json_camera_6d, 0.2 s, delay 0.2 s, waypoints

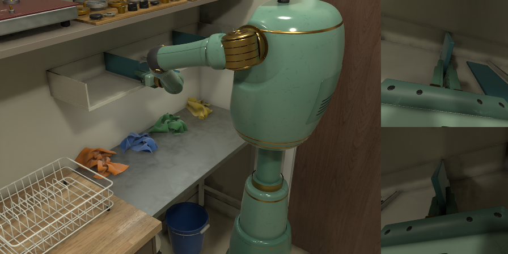R 46 -441 2042, -79 -29 54, 61 -38 70, 8. L -232 -243 1689, -79 -29 54, 61 -38 69, 7. Base. Camera 1919, -1 -88 -48
{"right": {"position": [0.046, -0.441, 2.042], "rotation": [0.003, -0.879, -0.477, 0.610, -0.376, 0.698], "gripper": 0.008}, "left": {"position": [-0.232, -0.243, 1.689], "rotation": [-0.001, -0.877, -0.480, 0.614, -0.379, 0.692], "gripper": 0.007}, "base": [0.000, 0.000, 0.000]}

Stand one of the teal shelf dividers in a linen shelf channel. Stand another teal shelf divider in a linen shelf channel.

{"right": {"position": [0.045, -0.445, 2.042], "rotation": [-0.005, -0.880, -0.476, 0.608, -0.380, 0.697], "gripper": 0.000}, "left": {"position": [-0.233, -0.246, 1.689], "rotation": [-0.010, -0.877, -0.480, 0.615, -0.384, 0.689], "gripper": 0.000}, "base": [0.000, 0.000, 0.000]}
